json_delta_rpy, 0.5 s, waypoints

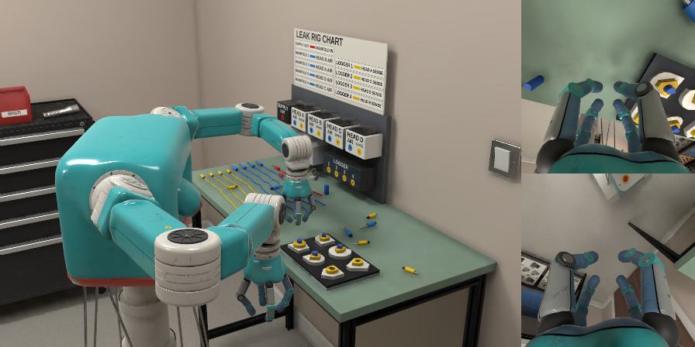R 311 -290 100, 0 0 -100, 98 18 0, 41, tips 0 -28 123, 28 0 123, 0 27 123, -27 0 123. L 417 224 59, 1 1 -100, 100 1 1, 26, tips 0 20 123, 19 0 123, 0 -19 123, -20 0 123. Base. Camera 291 -1264 752, 1 94 -35, 100 -2 -2

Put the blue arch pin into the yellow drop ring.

{"right": {"grip": 0.32, "thumb": {"thumb_x": 0.0, "thumb_y": -0.1, "thumb_z": 0.0}, "index": {"index_x": -0.1, "index_y": 0.0, "index_z": 0.0}, "middle": {"middle_x": 0.0, "middle_y": 0.2, "middle_z": 0.0}, "ring": {"ring_x": 0.1, "ring_y": 0.0, "ring_z": 0.0}}, "left": {"position": {"x": -89.7, "y": 92.7, "z": -3.2}, "rotation": {"roll": -0.3, "pitch": 0.6, "yaw": 15.8}, "thumb": {"thumb_x": 0.0, "thumb_y": 0.7, "thumb_z": -0.5}, "index": {"index_x": 0.3, "index_y": 0.0, "index_z": 0.1}, "middle": {"middle_x": 0.0, "middle_y": -0.3, "middle_z": 0.1}, "ring": {"ring_x": -0.8, "ring_y": 0.0, "ring_z": -0.6}}}
